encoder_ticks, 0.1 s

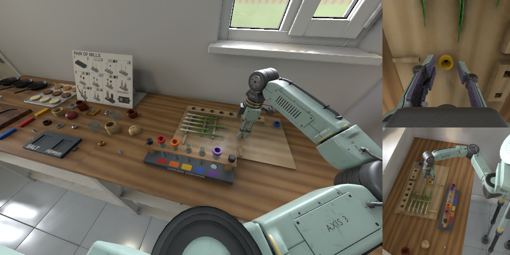R joints 64 98 -80 102 100 -99 -51, 711 -109 53, 0 0 -100, 100 0 0, 44. Torso joints 617. Base. Camera 235 20 499, 68 18 -71, 25 -97 0
2777,3158,1142,3204,3182,926,1464,44,617,0,0,2048

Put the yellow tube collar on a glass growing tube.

2781,3146,1121,3214,3166,946,1465,44,618,0,0,2048
